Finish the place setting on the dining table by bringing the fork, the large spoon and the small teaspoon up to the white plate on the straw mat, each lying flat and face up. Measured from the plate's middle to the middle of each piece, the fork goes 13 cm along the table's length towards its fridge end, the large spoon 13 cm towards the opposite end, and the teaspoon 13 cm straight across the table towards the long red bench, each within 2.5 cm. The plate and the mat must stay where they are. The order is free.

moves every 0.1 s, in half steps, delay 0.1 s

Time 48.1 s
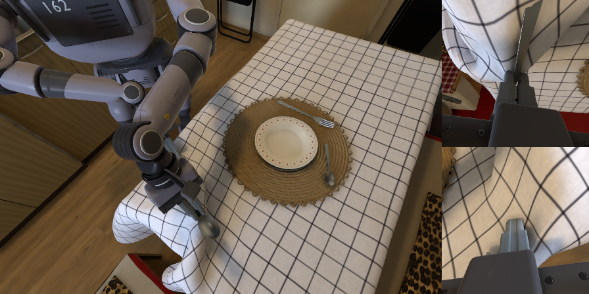C561 R457633313543570443420500440000e365570343 L477616270530589465576500565008e481567358

hold
hold
hold
hold
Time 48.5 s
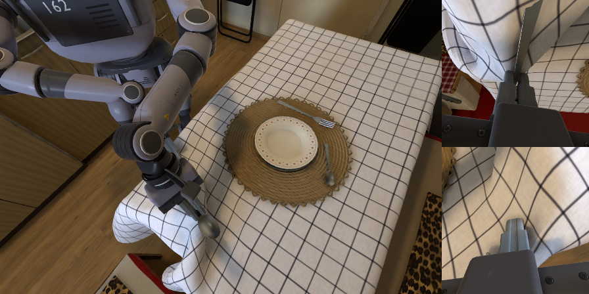C561 R457633313543570443420500440000e365570343 L477616270530589465576500565008e481567358

hold
hold
hold
hold
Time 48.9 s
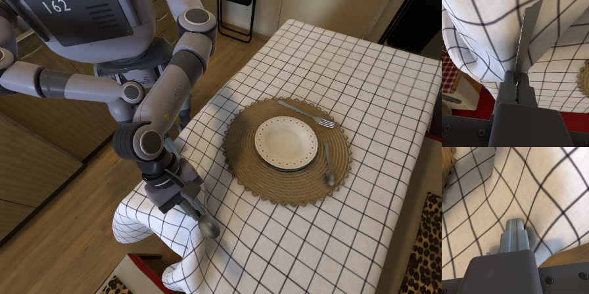C561 R457633313543570443420500440000e365570343 L477616270530589465576500565008e481567358

hold
hold
hold
hold
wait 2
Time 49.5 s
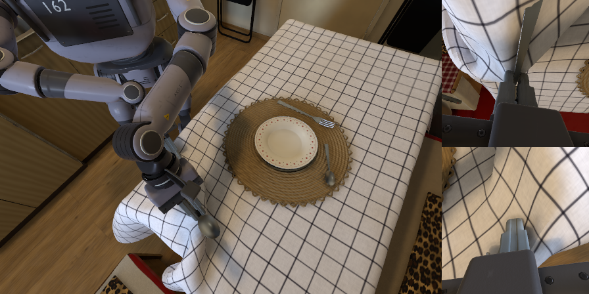C561 R457633313543570443420500440000e365570343 L477616270530589465576500565008e481567358

hold
hold
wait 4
L505506495498502500500
L507518493498506500500
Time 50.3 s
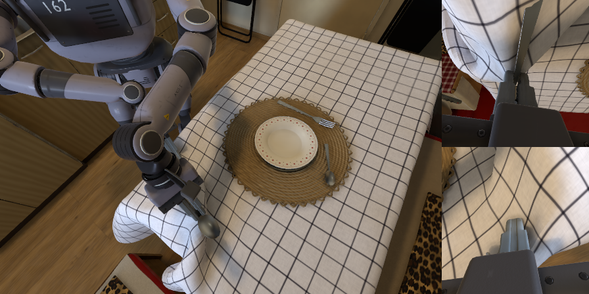C561 R457633313543570443420500440000e365570343 L477616270530589465576500565008e481567358

L511532494500510500500
L512542492502514500500
R497508504 L507550495504514503500
L505550497502512502500
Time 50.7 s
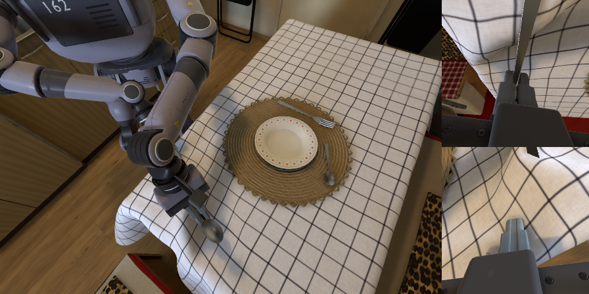C561 R457633313543570443420500440000e365570343 L479623268526589463581500559008e481570359

L505542497502510500500
L503534496502508500500
L500522498
L502516500
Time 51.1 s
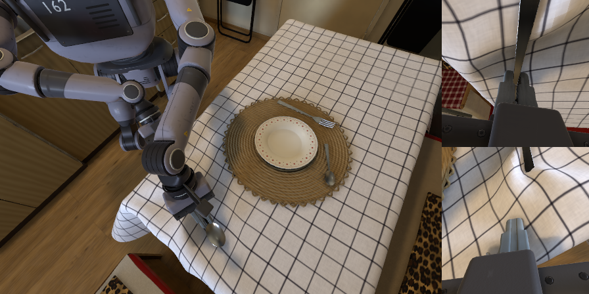C561 R457633313543570443420500440000e365570343 L479631268523590463584501554008e479574359

L502510500
L500504498
hold
hold
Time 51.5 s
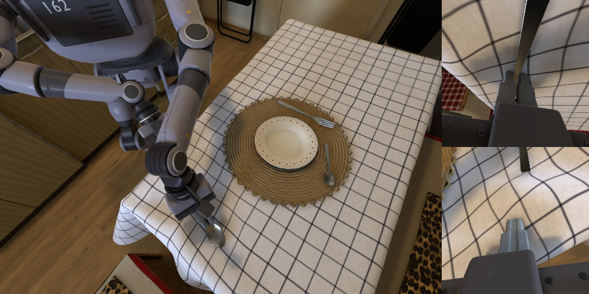C561 R457633313543570443420500440000e365570343 L480633268523590463585500553008e478575359

hold
hold
hold
L498498500
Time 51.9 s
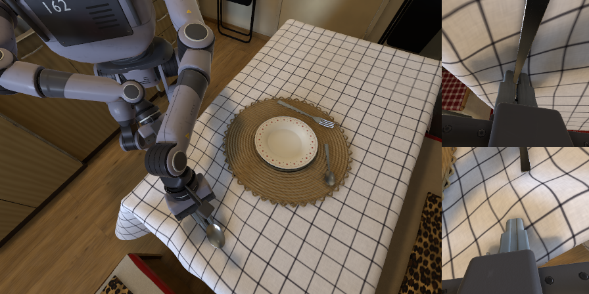C561 R457633313543570443420500440000e365570343 L480632268523590463585501553008e478575359

hold
hold
hold
hold
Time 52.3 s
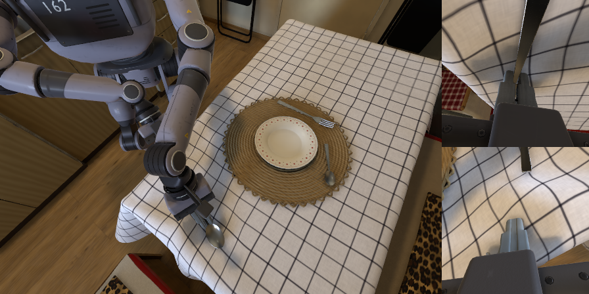C561 R457633313543570443420500440000e365570343 L479632268523590463585501553008e478575359

hold
hold
L500502500500500500513
hold
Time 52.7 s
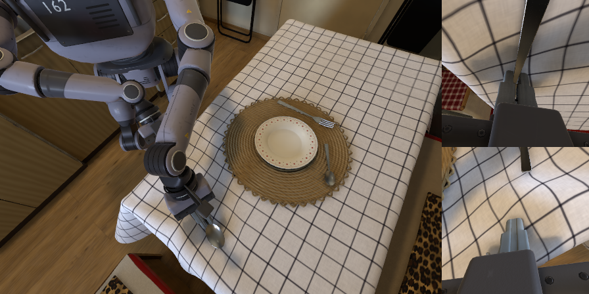C561 R457633313543570443420500440000e365570343 L479632268523590463585501553008e478575359

hold
hold
hold
hold
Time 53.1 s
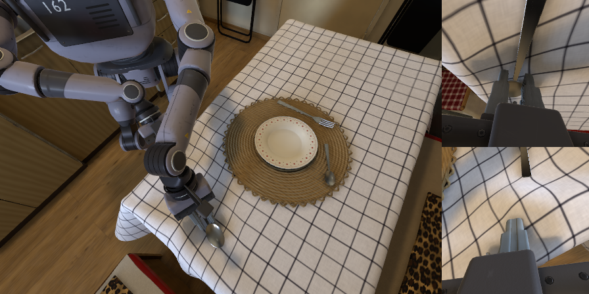C561 R457633313543570443420500440000e365570343 L479632268523590463585501553021e478575359

hold
hold
hold
hold
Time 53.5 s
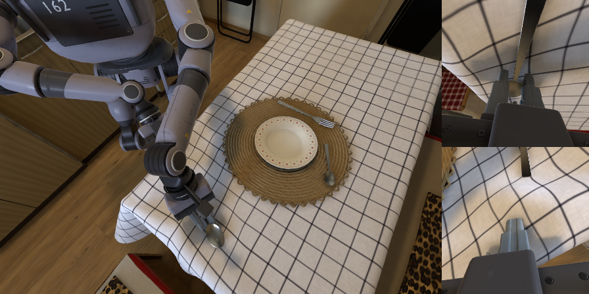C561 R457633313543570443420500440000e365570343 L479632268523590463585501553021e478575359

hold
hold
hold
hold
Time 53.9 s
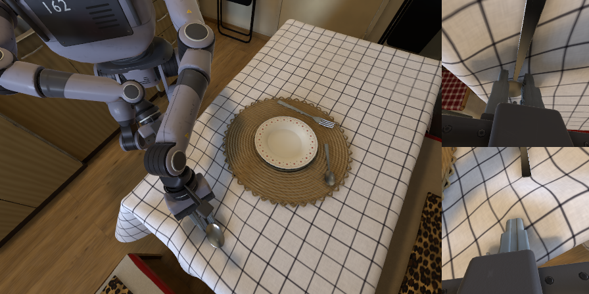C561 R457633313543570443420500440000e365570343 L479632268523590463585501553021e478575359

hold
hold
hold
hold
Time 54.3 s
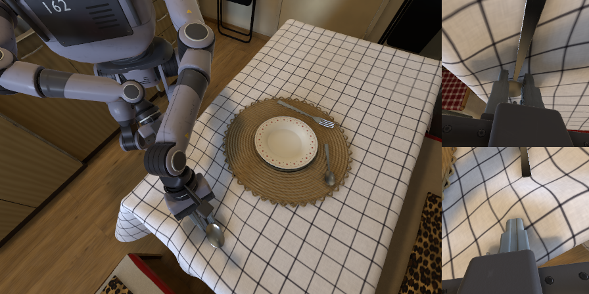C561 R457633313543570443420500440000e365570343 L479632268523590463585501553021e478575359

hold
hold
hold
L492502511502500502500
L486504522504500503500
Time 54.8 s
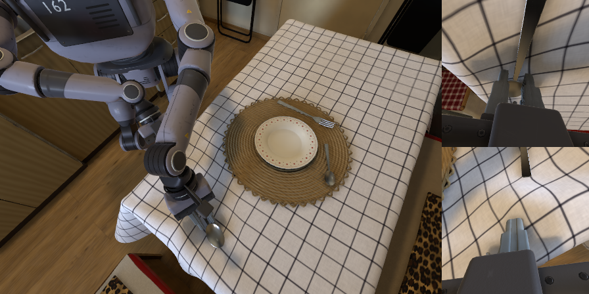C561 R457633313543570443420500440000e365570343 L479632268523590463585501553021e478575359

L486506524506500503500
L489508518e515498507
L494506511
hold
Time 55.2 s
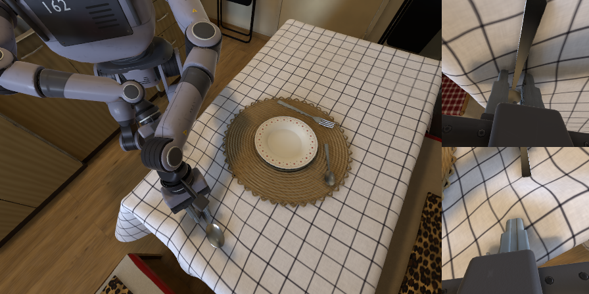C561 R457633313543570443420500440000e365570343 L476633272522591465585501553021e483576361

hold
L500502500502500500480
hold
hold
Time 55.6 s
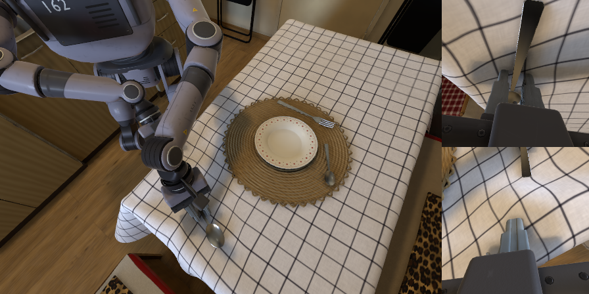C561 R457633313543570443420500440000e365569343 L476634273521591466585500553021e483575361

hold
hold
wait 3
L500490500
L500478500
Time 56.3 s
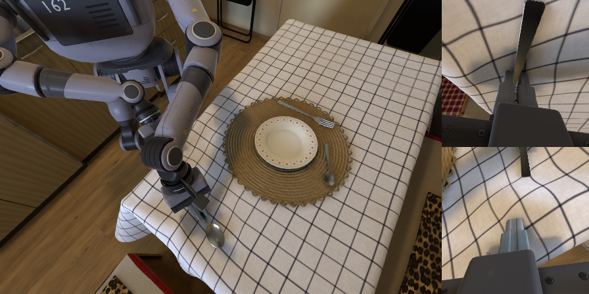C561 R457633313543570443420500440000e365569343 L476633273521591466585500553009e483575361

L508460503500498500500
L515450509500494500500
L524450514500490500500
L527462519500490500500
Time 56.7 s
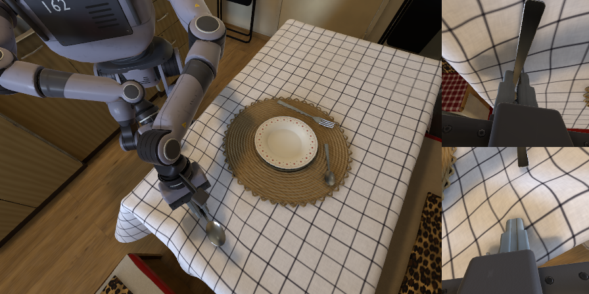C561 R457633313543570443420500440000e365569343 L478626273522591466584500555009e486572361

L520478514
L509494506
hold
L500500498500498500500
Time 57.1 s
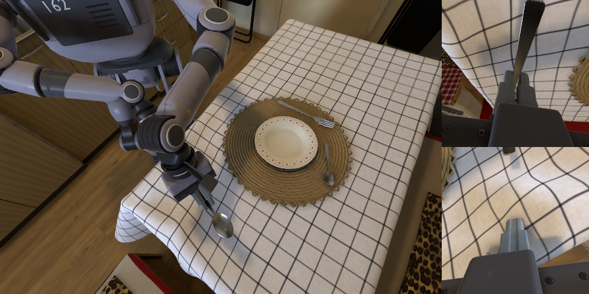C561 R457633313543570443420500440000e365569343 L481621276524591467581501559009e490570363

hold
hold
R496488501 L519502509500496500500
R487464504504500503500 L539502521500492500500
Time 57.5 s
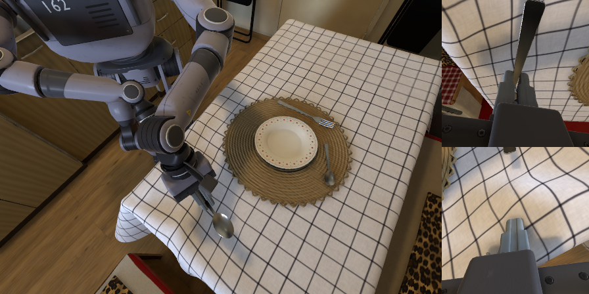C561 R457633313543570443420500440000e365569343 L481621276524591467580501559009e490570363

R466432510509502506500 L569502538500484500500
R444416521516506511540 L589500552500476500500
R421410533523510518540 L605500561500470500500
R407416545531512521540 L609504561500470500500e562496551
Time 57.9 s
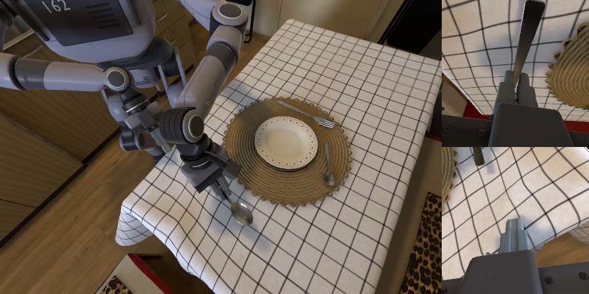C561 R450621316539575447419501441000e359560339 L494621283527591469574501568009e500571369

R392430551534514524540 L600518556502474500500e551496547
R384444551537514523540 L586532545502480500500
R391458546533512520540 L554542529
R404468538528510517529 L526544513
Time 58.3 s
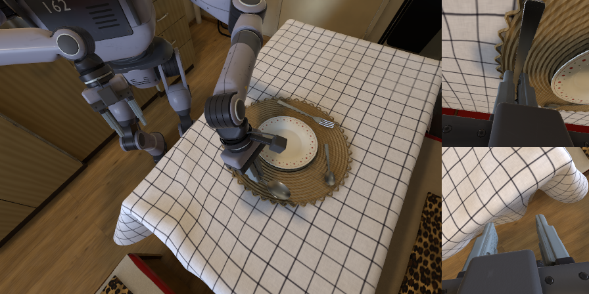C561 R429606325522590463414500449064e345548336 L515624294532592476560500580009e510571379

R426482530520508514500 L508534501
R450492522513506508500 L502522498
R476498512 L500510498
R491498505504502503500 L500508500498500500515
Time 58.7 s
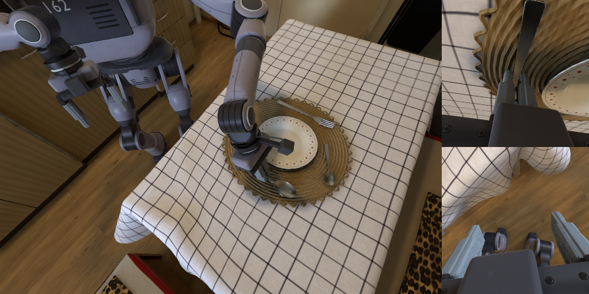C561 R413602332513596476411500454093e335545335 L518631296533591476559500581009e511574380

L500504500498500500514
hold
L500502500
hold
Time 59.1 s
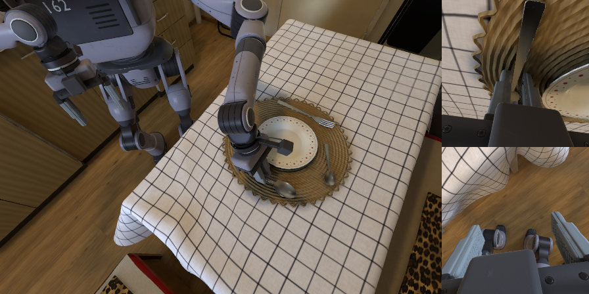C561 R412601332511597477411500455093e334545335 L518632296533591475559501581024e511574380

hold
hold
hold
hold
L500484500
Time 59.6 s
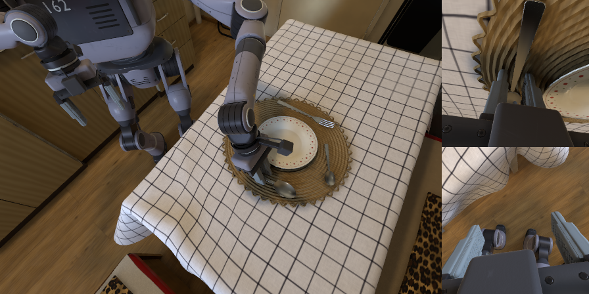C561 R412601332511597477411500455093e334545335 L518632296533591475559501581023e511574380

L500464502502500500500
L494438511503500505500
L487424526505500507540
L479418549508500512540
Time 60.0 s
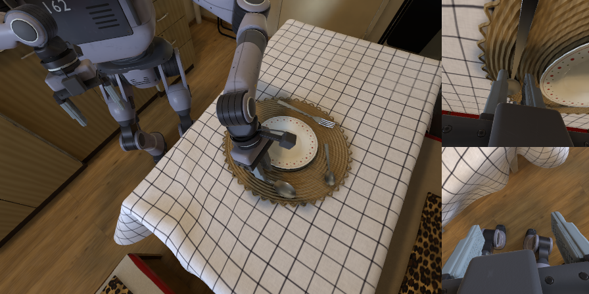C561 R412601332511597477411500455093e334545335 L517623297531592477559501581023e512572381

L470422568511500516540
L462434583513498518540
L456448590513500516540
L459464586512500514532
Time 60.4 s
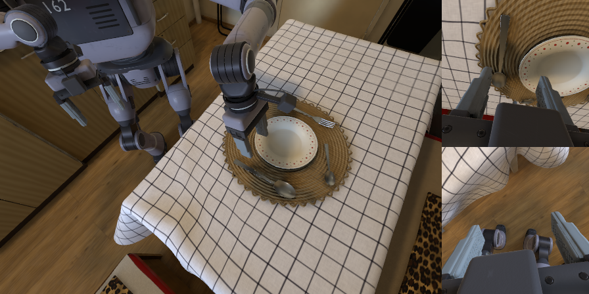C561 R412601332511597477411500455093e334545335 L511608312521596483559501581063e518566388

L465476573510500512500
L472488556509498510500
L481496537e509492518
L490500521504500503500
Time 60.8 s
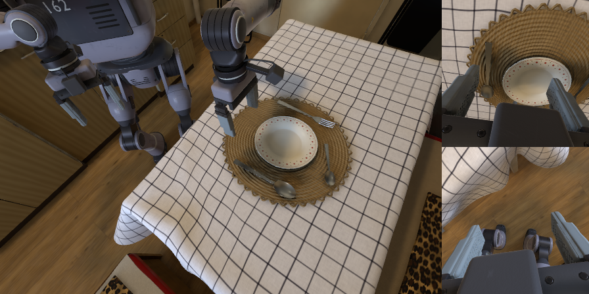C561 R412601332511597477411500455093e334545335 L504604326514598489558501581094e523565396

hold
hold
hold
L500502500
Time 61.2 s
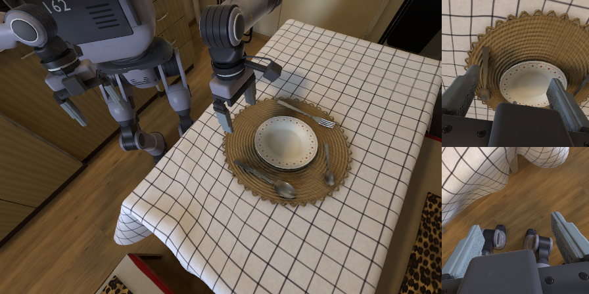C561 R412601332511597477411500455093e334545335 L503604327513599490559500581094e524564398

hold
hold
hold
hold
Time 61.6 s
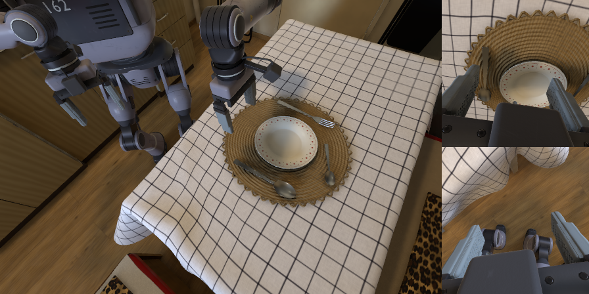C561 R412601332511597477411500455093e334545335 L503604327513599490559500581094e524564398

hold
hold
hold
hold
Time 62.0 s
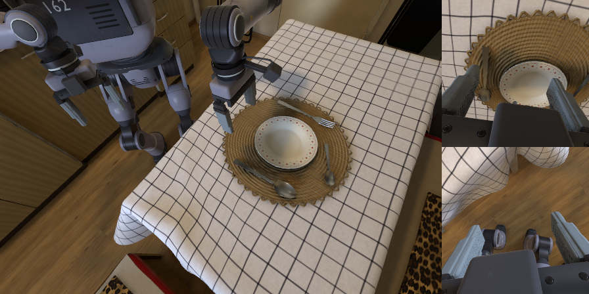C561 R412601332511597477411500455093e334545335 L503604327513599490559500581094e524564398

done
